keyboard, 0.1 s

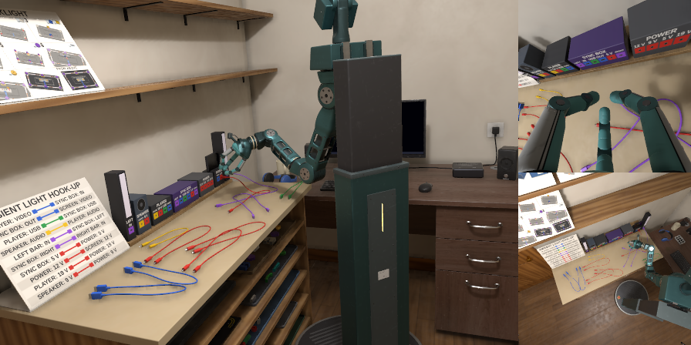R -192 439 1843, -73 68 -4, 59 66 47, 20, tips 0 -18 152, 16 9 153, -16 9 153. Base. Camera 1426, -2 25 97, 100 9 0

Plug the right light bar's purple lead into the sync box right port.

> d2 f20 w1 k2 l2
